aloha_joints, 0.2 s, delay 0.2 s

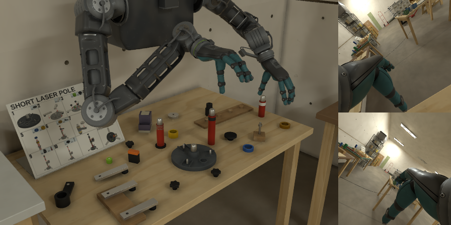R joints 22 20 -53 137 -30 -93 49, 458 -51 435, 56 -3 -83, 83 -2 56, 96, tips 15 -12 123, 21 106 124, 4 106 125, -13 107 122. L joints -17 59 -10 143 22 -73 50, 376 263 281, 0 0 -100, -100 0 0, 96, tips 15 12 123, 21 -106 124, 4 -106 125, -13 -107 122. Torso joints 448. Base. Camera 1102 -802 805, -71 56 -42, 63 78 -2
[-0.295, 1.022, -0.170, 2.493, 0.384, -1.279, 0.872, 1.00, 0.015, 0.012, 0.123, 0.021, -0.106, 0.124, 0.004, -0.106, 0.125, -0.013, -0.107, 0.122, 0.379, 0.344, -0.925, 2.397, -0.519, -1.614, 0.858, 1.00, 0.015, -0.012, 0.123, 0.021, 0.106, 0.124, 0.004, 0.106, 0.125, -0.013, 0.107, 0.122, 0.448, 0.000, 0.000, 0.000]

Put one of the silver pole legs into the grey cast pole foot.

[-0.303, 1.026, -0.163, 2.495, 0.386, -1.276, 0.873, 1.00, 0.015, 0.012, 0.123, 0.021, -0.106, 0.124, 0.004, -0.106, 0.125, -0.013, -0.107, 0.122, 0.378, 0.342, -0.927, 2.397, -0.521, -1.616, 0.858, 1.00, 0.015, -0.012, 0.123, 0.021, 0.106, 0.124, 0.004, 0.106, 0.125, -0.013, 0.107, 0.122, 0.448, 0.001, -0.033, -0.001]
